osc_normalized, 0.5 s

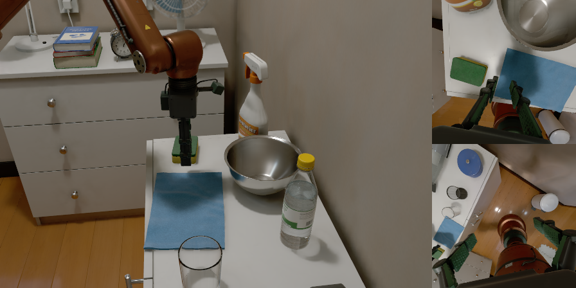R 511 6 401, 0 0 -100, 0 -100 0, 138. L 344 603 78, 0 0 -100, 63 -78 0, 34. Camera 909 -11 656, -51 66 -55, 79 61 0

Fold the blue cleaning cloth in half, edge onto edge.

[0.000, 0.000, 0.000, 0.000, 0.000, 0.000, -1.00, 0.009, 0.027, -0.271, 0.000, 0.000, 0.000, 0.51]
